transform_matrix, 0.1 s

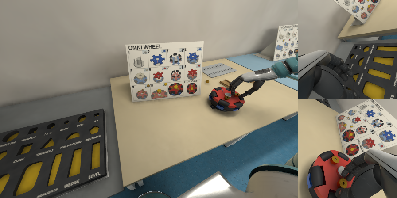R 358 -582 95, 3 2 -100, 80 61 3, 27, tips 15 26 125, 23 68 125, 7 67 125. L 363 361 173, 0 0 -100, -82 58 0, 31, tips 15 -24 125, 24 -70 126, 6 -70 125. Base. Head -23 44. Camera 186 -32 416, 66 -27 -70, -38 -92 0
right matrix: -0.606 0.795 0.027 0.358 0.796 0.605 0.021 -0.582 0.000 0.034 -0.999 0.095; gripper: 0.027; thumb: 0.015 0.026 0.125; index: 0.023 0.068 0.125; middle: 0.007 0.067 0.125
left matrix: -0.577 -0.816 0.000 0.363 -0.816 0.577 0.000 0.361 0.000 0.000 -1.000 0.173; gripper: 0.031; thumb: 0.015 -0.024 0.125; index: 0.024 -0.070 0.126; middle: 0.006 -0.070 0.125
base: 0.000 0.000 0.000
head: -0.394 0.773

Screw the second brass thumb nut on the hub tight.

right matrix: -0.893 0.450 0.015 0.359 0.450 0.893 0.021 -0.582 -0.004 0.025 -1.000 0.093; index: 0.023 0.067 0.125; middle: 0.007 0.068 0.125
left matrix: -0.577 -0.817 0.000 0.363 -0.817 0.577 0.001 0.361 0.000 0.001 -1.000 0.173; middle: 0.006 -0.069 0.125
head: -0.391 0.773
